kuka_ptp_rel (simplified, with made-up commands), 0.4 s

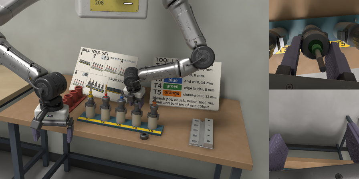R joints 56 46 -89 92 64 -67 66, 481 -271 240, 1 0 -100, -25 -97 0, 94. L joints 35 25 -119 112 42 -85 63, 76 131 140, -28 28 -92, 70 71 1, 41. Torso joints 702. Base. Camera 1295 -259 736, -89 27 -38, 27 96 6

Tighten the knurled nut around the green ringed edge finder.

L: PTP_REL {A1 1.58, A2 -3.82, A3 -4.42, A4 -0.36, A5 -1.52, A6 -3.25, A7 -7.84}
L: GRIP(56.5)
